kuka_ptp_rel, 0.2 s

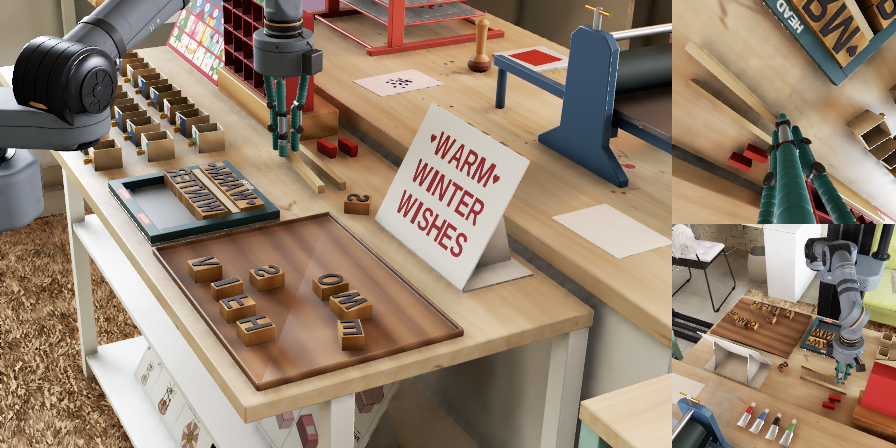R joints 29 -60 60 55 -21 75 105, 620 180 34, 0 1 -100, -100 8 0, 20. Torso joints 731. Base. Camera -115 -1456 766, 41 80 -44, 89 -45 1

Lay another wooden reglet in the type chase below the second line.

PTP_REL {A1 3.64, A2 -4.87, A3 -4.23, A4 4.27, A5 0.50, A6 -0.26, A7 0.71}
GRIP(11.0)
